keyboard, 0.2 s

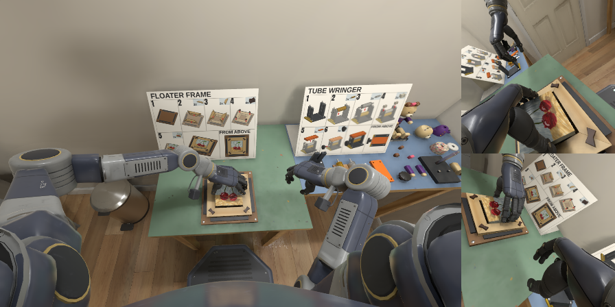R 230 593 253, 0 100 0, -61 0 79, 38, tips 15 20 124, 24 73 125, 7 73 125, -10 40 66, -21 39 59. L -7 657 255, 6 99 -8, -100 6 -3, 96, tips 15 12 123, 21 -103 125, 4 -102 125, -13 -102 122, -28 -97 106. Base. Camera 711, 0 84 55, 100 0 0

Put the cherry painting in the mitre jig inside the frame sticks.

L> f1 s1 k1 x11
